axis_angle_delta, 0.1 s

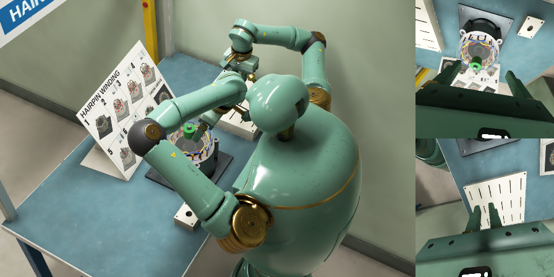R 352 -331 228, 0 0 -100, 100 0 0, 18. L 331 -57 273, 38 -1 -93, 0 100 -1, 100. Base. Camera -148 823 1334, 31 -59 -74, -87 -49 2

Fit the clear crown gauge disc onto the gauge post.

right position: 0.0 0.0 0.0
left position: -0.2 0.0 -0.1; rotation: 0.32 0.94 0.11 0.5
base: 0.0 0.0 0.0
